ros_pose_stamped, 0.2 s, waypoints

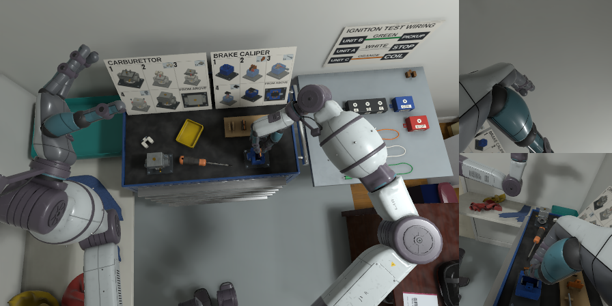R 671 -368 134, -33 20 -92, 29 95 10, 0, tips 22 49 154, 25 68 155, 9 55 83. L 756 -33 610, 34 -93 17, -94 -32 14, 119, tips 21 14 152, 30 -130 154, 6 -130 154. Base. Camera 446 -193 1077, 24 -7 -97, -26 -96 0
right_pose: {position: {x: 0.6705, y: -0.3679, z: 0.1339}, orientation: {x: -0.136, y: -0.971, z: -0.078, w: 0.183}}
right_gripper: {position: 0.0000}
right_thumb: {thumb_x: 0.0216, thumb_y: 0.0493, thumb_z: 0.1539}
right_index: {index_x: 0.0245, index_y: 0.0682, index_z: 0.1551}
right_middle: {middle_x: 0.0086, middle_y: 0.0547, middle_z: 0.0829}
left_pose: {position: {x: 0.7563, y: -0.0330, z: 0.6100}, orientation: {x: 0.554, y: -0.332, z: 0.594, w: 0.479}}
left_gripper: {position: 0.1190}
left_thumb: {thumb_x: 0.0214, thumb_y: 0.0135, thumb_z: 0.1519}
left_index: {index_x: 0.0299, index_y: -0.1296, index_z: 0.1536}
left_middle: {middle_x: 0.0058, middle_y: -0.1301, middle_z: 0.1545}
base: {forward: 0.0000, left: 0.0000, turn_left: 0.000}

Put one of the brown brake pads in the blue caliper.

right_pose: {position: {x: 0.6690, y: -0.3587, z: 0.1348}, orientation: {x: -0.136, y: -0.971, z: -0.078, w: 0.183}}
right_gripper: {position: 0.0004}
right_thumb: {thumb_x: 0.0233, thumb_y: 0.0553, thumb_z: 0.1519}
right_index: {index_x: 0.0252, index_y: 0.0627, index_z: 0.1534}
right_middle: {middle_x: 0.0087, middle_y: 0.0548, middle_z: 0.0823}
left_pose: {position: {x: 0.7569, y: -0.0320, z: 0.6100}, orientation: {x: 0.554, y: -0.332, z: 0.594, w: 0.479}}
left_thumb: {thumb_x: 0.0213, thumb_y: 0.0135, thumb_z: 0.1519}
base: {forward: 0.0016, left: -0.0070, turn_left: 0.000}
